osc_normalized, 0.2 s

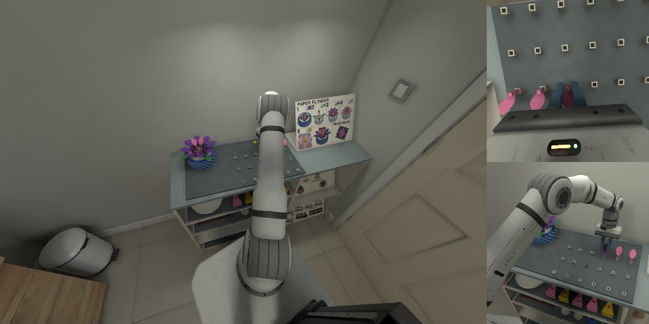R 546 -384 70, -28 9 -95, 28 96 1, 18. Camera -8 109 724, 58 -35 -73, -51 -86 0

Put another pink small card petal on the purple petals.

[0.005, -0.004, -0.011, 0.000, 0.000, 0.000, 0.68]
